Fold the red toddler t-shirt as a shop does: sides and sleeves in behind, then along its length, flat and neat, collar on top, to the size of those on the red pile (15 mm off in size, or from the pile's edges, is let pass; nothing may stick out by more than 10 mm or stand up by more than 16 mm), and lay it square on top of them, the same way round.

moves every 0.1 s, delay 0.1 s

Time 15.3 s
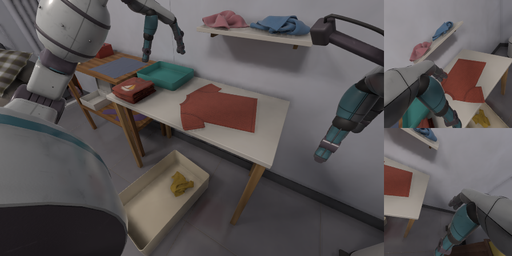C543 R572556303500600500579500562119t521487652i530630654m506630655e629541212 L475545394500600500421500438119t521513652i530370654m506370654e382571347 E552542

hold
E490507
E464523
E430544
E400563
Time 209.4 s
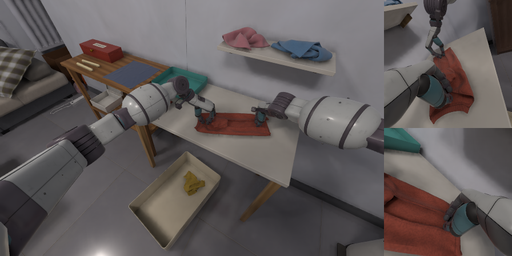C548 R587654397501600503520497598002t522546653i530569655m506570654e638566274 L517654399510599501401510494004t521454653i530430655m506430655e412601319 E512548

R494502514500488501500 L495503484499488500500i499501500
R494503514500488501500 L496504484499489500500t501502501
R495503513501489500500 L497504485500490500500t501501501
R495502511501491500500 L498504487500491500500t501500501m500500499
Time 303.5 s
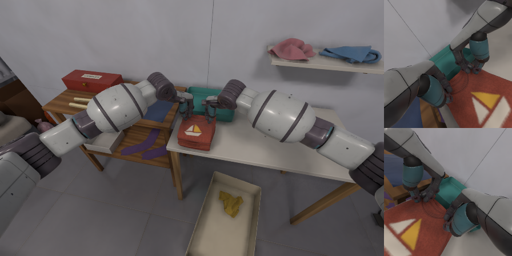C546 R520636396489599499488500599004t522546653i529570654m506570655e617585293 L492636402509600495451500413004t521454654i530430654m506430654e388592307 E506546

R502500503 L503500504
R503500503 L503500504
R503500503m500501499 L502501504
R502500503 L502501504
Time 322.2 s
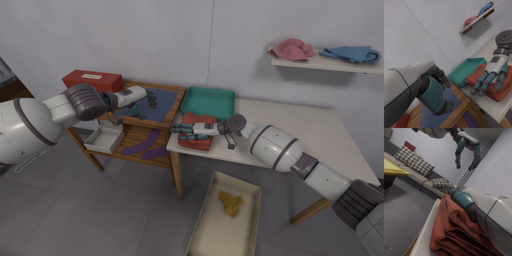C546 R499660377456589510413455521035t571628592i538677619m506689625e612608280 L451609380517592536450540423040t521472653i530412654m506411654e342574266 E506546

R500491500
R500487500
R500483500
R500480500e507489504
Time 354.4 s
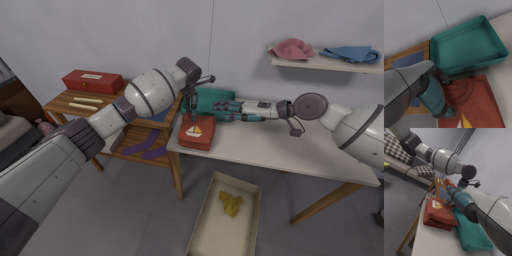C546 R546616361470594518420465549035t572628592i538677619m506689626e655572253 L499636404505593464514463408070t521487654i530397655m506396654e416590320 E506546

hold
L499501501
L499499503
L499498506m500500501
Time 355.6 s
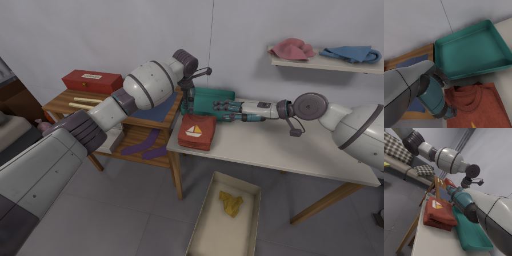C546 R546616361470594518420466549035t572628592i538677619m506689626e655572253 L496631410506593463514462408070t521487654i530397655m506397655e418585323 E506546

hold
L498495501
L495488501
L492482500
L490481499
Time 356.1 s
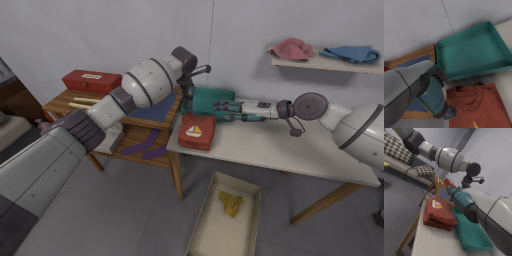C546 R546616361470594518420465549035t572628592i538677619m506689626e655572253 L495628411506593463514462408070t521487654i530397655m506397655e417584323 E506546

L488479498
L488479497
L486480495e485490499
L484480492
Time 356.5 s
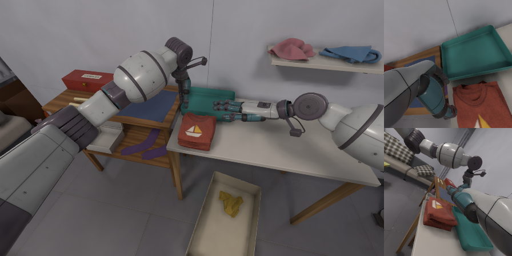C546 R546616361470594518420465549035t572628592i538677619m506689625e655572253 L490619410506593463514463408070t521487654i530397655m506397655e413582323 E506546

L482481489
L483483487
L484486487
L484487487
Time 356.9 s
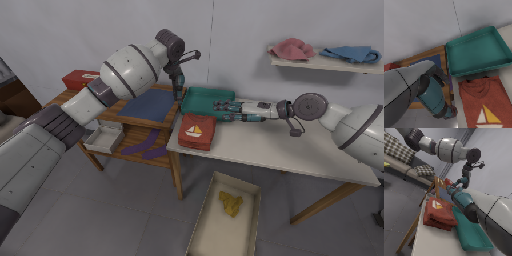C546 R546617361470594518420465549035t572628592i538677619m506689626e655572253 L483612405506593463514463408070t521487654i530397655m506397655e406579321 E506546

L486490488
L488493490
L494497494
L498499498
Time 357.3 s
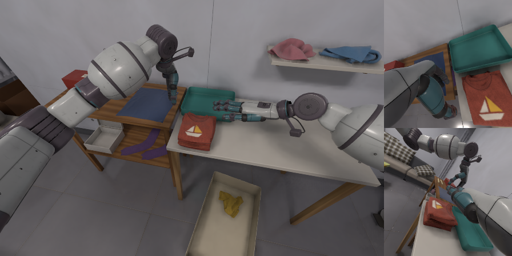C546 R546617361470594518420465549035t572628592i538677619m506689626e655572253 L477608400506593463514463408070t521487654i530397655m506397655e399579319 E506546

hold
hold
hold
R502499496500502499500 L498499495502501500500t500502500i500498500m500498500
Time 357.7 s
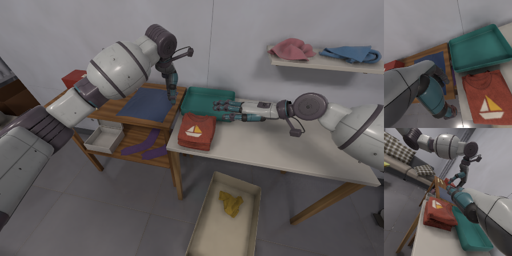C546 R546617361470594518420465549035t572628592i538677619m506689626e655572253 L477608400506593463514462408070t521487654i530397655m506397655e398579319 E506546

R505498492500503499500 L495498490504503500500t500506500i500495500m500495500
R507497488500503500500 L493497485506505499500t500509500i500492500m500491500
R509497486499504500500 L492495482507506499500t500511500i500490500m500490500
R510497484499504499500 L491495480508506499500t500510500i500490500m500490500
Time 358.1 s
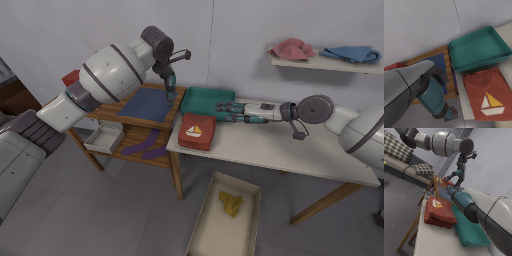C546 R548616358472594519421466552035t572628592i538677619m506689626e657571250 L475607396504595469509469405084t521494654i530390655m506390655e393580316 E506546

R511497483499505499500 L490495478509507499500
R511496482499505499500 L489495476509508498500e467501478
R512495481499505499500 L489495474510508498500
R513495480499506499500 L488494474510508498500
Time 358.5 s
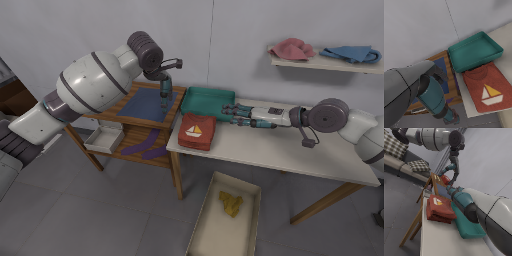C546 R553614351474595519425468558035t572628592i538677619m506689625e661567242 L471605387503598482498482402100t521502654i530382655m506382655e381582308 E506546

R514496479499506499500 L488494473510509498500
R514496479499506498500 L487494473511509498500
R514496479499506498500 L487495473511509499500
R513496480498506499500 L487495474510509499500
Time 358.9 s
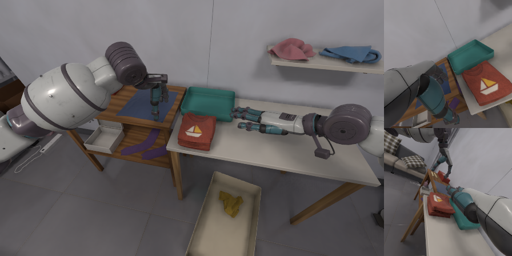C546 R559613342478595520430470565035t572628592i538677619m506689626e665561232 L466602376504600499485499401100t521502654i530382655m506382655e367582296 E506546

R513496480498506499500 L488495475510508498500e468490468
R512496482499505499500 L489496476509508498500
R511496483499505499500 L490495477508508498500
R510496484499504499500 L490495479508507499500
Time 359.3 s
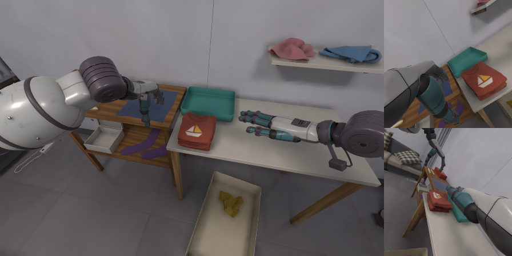C546 R564611334481596521435472571035t572628592i538677619m506689625e668555222 L461600367506599513473514405100t521502654i530382655m506382655e354578282 E506546

R509498486499504499500 L491496482507506499500
R508498488499503499500 L493498485506505499500
R506498491499503499500 L494499488505504499500
R504499495 L496499493
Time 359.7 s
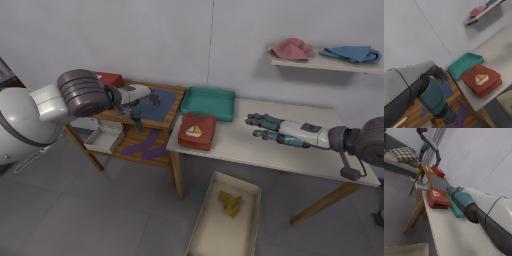C546 R568609328483596521439473575035t572628592i538677619m506689626e669551215 L458598360508597523466524409100t521502654i530382655m506382655e345574271 E506546

hold
hold
hold
hold
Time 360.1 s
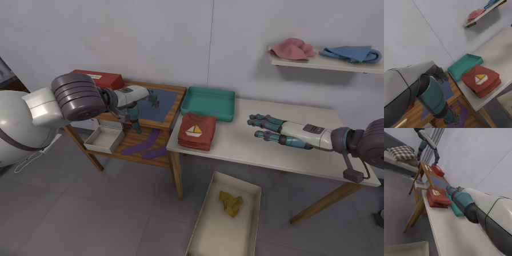C546 R569609327484597520440474575035t572628592i538677619m506689626e670549213 L457598358509597524465526410100t521502654i530382655m506382655e342572268 E506546

hold
hold
R500500499
hold
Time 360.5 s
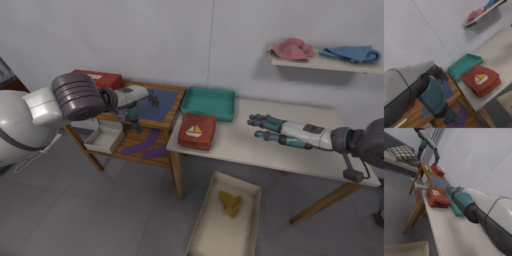C546 R569609327484597520440474575035t572628592i538677619m506689626e670549213 L457598359509597524465526410100t521502654i530382655m506382655e342572268 E506546

hold
hold
hold
hold
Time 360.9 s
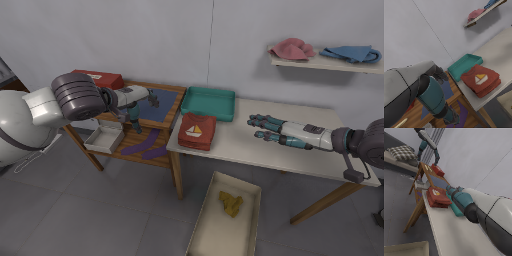C546 R569609327484597520440474575035t572628592i538677619m506689626e670549213 L457598359509597524465526410100t521502654i530382655m506382655e342572268 E506546

hold
hold
hold
hold
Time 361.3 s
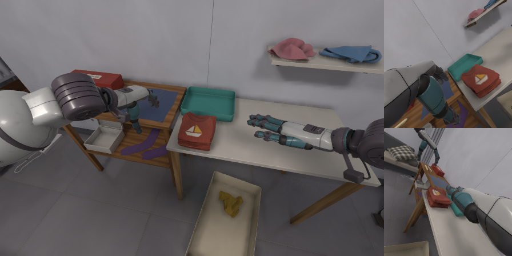C546 R569609327484597520440474575035t572628592i538677619m506689626e670549213 L457598359509597524465526410100t521502654i530382655m506382655e342572268 E506546

done
